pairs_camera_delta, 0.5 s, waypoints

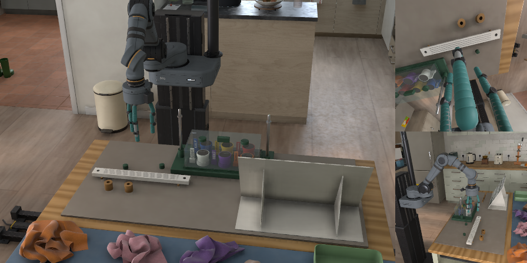R -214 3 1930, 3 87 49, -94 19 -28, 76. Base. Camera 1141, -2 -88 -48

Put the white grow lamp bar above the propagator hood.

position x=-7 y=+135 z=+67 rotation rx=-0.6 ry=-0.1 rz=+0.4 | base forward=+0 left=+0 turn_left=+0.0
